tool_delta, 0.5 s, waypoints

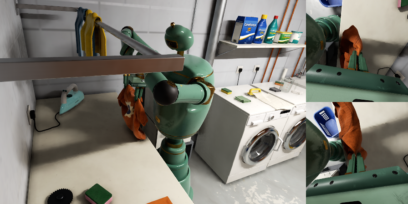R -117 463 1124, 5 91 -41, -91 -13 -39, 3. L -42 456 955, -12 99 -6, -90 -13 -42, 5. Base. Camera 1638, 4 44 90, 100 -9 0

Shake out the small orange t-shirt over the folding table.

R483535537490498498499 L501536542490500500499 B500500500
